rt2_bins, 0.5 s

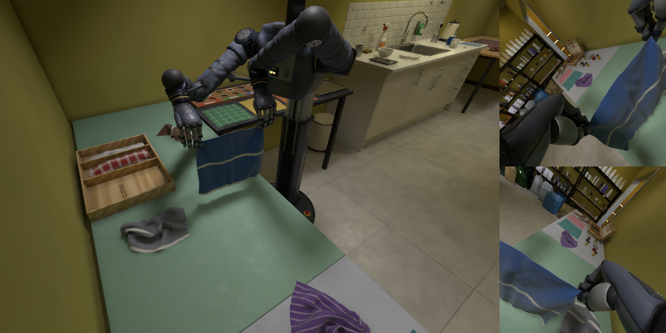R 613 -3 283, 5 13 -99, 38 91 14, 0, tips 13 45 124, 20 51 126, 4 48 125, -12 47 122, -28 49 110. L 368 85 283, 5 13 -99, -64 -76 -13, 0, tips 14 -42 125, 21 -51 126, 4 -48 125, -13 -47 121, -28 -49 109. Base. Camera 1059 566 732, -63 -48 -61, -62 78 2

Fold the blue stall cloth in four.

0 129 131 128 128 128 130 254 128 128 128 128 128 128 128 128 128 128 128 128 128 128 128 127 129 127 128 127 131 254 128 128 128 128 128 128 128 128 128 128 128 128 128 128 128 128 128 128
